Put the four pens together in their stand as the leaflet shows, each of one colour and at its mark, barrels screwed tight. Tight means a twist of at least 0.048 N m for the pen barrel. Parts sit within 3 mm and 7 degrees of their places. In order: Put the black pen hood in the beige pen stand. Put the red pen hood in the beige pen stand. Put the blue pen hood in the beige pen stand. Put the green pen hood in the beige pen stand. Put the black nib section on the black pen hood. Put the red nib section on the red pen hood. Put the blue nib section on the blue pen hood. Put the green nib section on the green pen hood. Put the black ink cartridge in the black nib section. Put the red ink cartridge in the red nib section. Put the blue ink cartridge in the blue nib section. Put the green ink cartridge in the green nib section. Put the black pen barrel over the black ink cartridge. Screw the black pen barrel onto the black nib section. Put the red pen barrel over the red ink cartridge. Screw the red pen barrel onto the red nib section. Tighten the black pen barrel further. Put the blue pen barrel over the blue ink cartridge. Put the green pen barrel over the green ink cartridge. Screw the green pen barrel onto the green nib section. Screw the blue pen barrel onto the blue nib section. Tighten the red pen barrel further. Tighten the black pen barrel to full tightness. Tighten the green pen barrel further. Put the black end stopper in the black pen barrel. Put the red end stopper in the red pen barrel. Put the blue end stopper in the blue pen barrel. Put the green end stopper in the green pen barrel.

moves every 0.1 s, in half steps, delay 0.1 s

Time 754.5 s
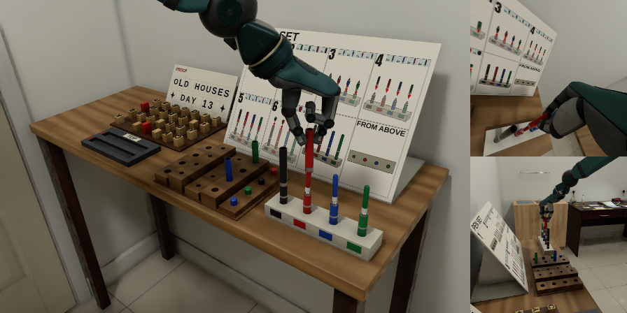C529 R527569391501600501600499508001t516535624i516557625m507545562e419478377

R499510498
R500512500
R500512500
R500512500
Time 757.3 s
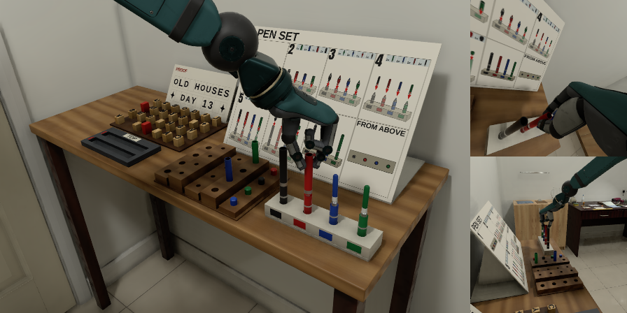C529 R527580391501600501600499508001t516535624i516557625m507545562e423481377

hold
hold
hold
Rt502511497
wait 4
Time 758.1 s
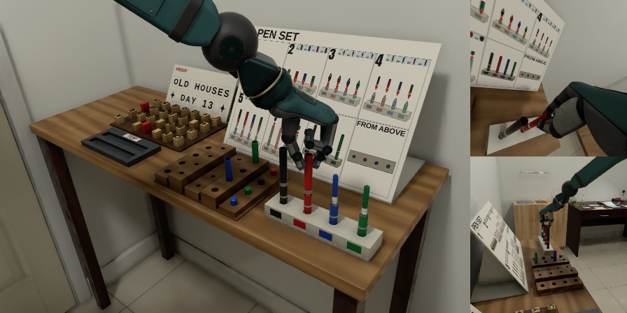C529 R527580391501600501600499508001t516534624i516557625m507545562e423481377

R500498500
R500496500
R500494500
R500494500
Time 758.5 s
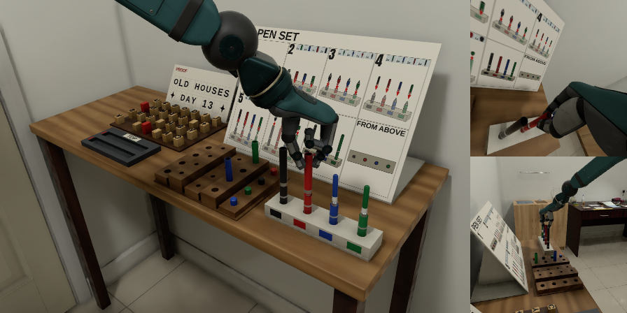C529 R527580391501600501600499508001t516534624i516557625m507545562e423481377

hold
R500498500
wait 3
R500502500
R498504501
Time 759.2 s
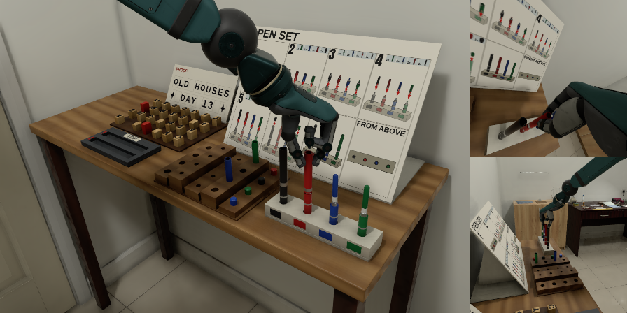C529 R527579391501600501600499508001t516534624i516557625m507545562e422481377

R500506500
hold
R500502500
R500502500t500508498i501491497
